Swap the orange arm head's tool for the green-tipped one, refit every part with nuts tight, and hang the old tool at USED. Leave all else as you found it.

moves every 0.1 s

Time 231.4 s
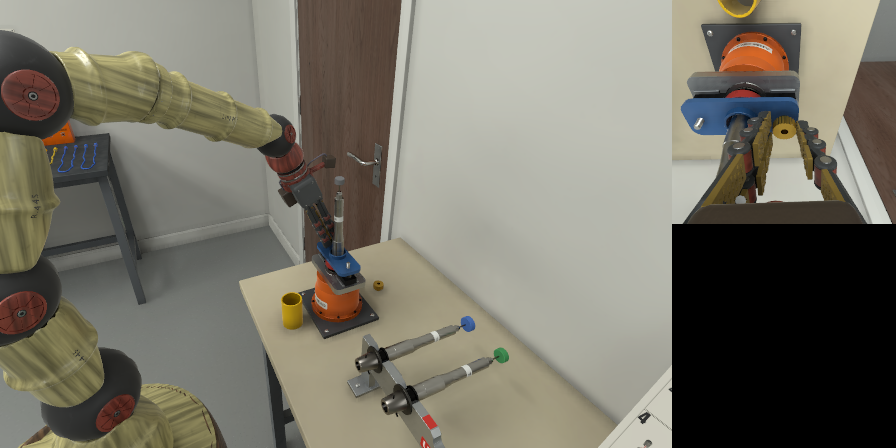C531 R496622445536591519454500589031e416522350

R499498500500512500500
R498497501500521500500
R498498503500533500500
R499499503500543500500
R500499503500550500500
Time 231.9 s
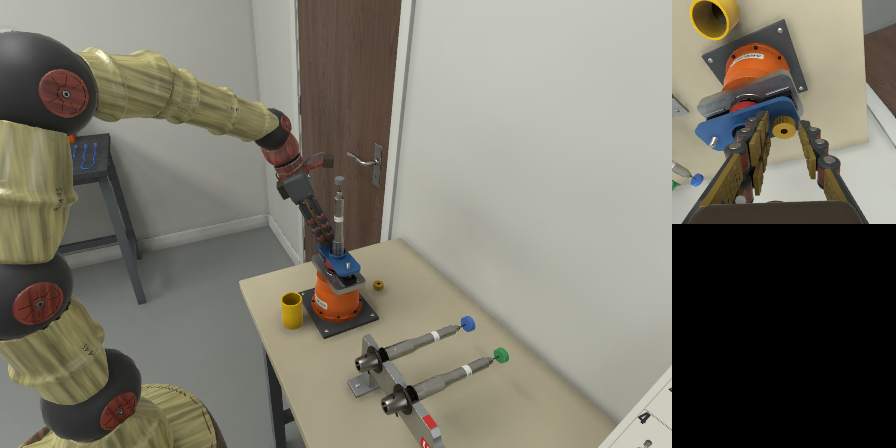C531 R495622446540592502496499600033e420523359

R501499503500552500500
R501499502500552500500
R502499501500552500500
R502499500500552500500
R503499500500552500500
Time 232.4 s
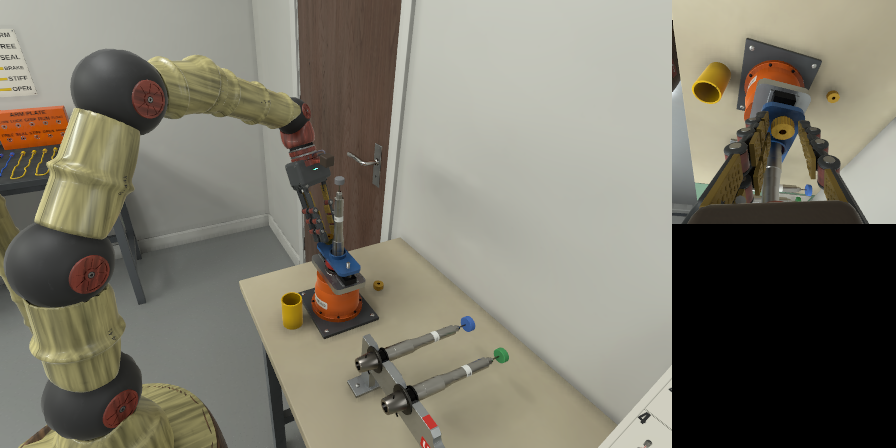C531 R496622448526592470577500564033e431530380

R503499500500552500500
R503499499500552500500
R503499498500552500500
R503499497500552501500
R503498497501552501500
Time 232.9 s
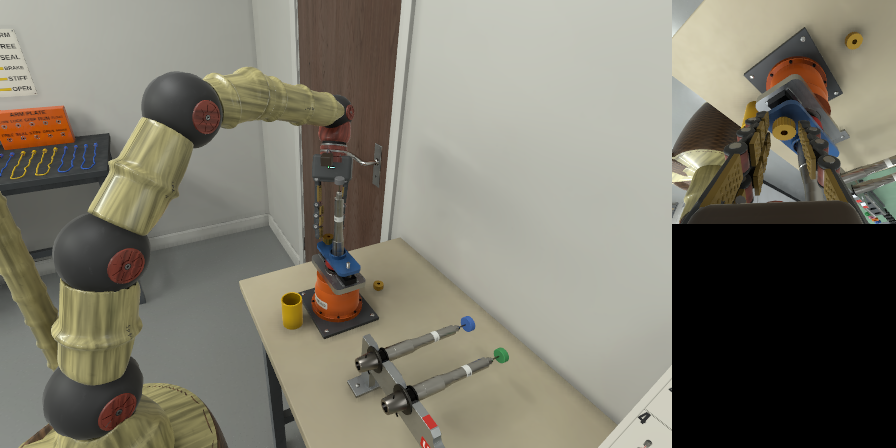C531 R498622449491592461597500477033e445538391

R504498497501552500500
R503498496500552500500
R502499495500551501500
R502498495501543500500
R501498495501533500500
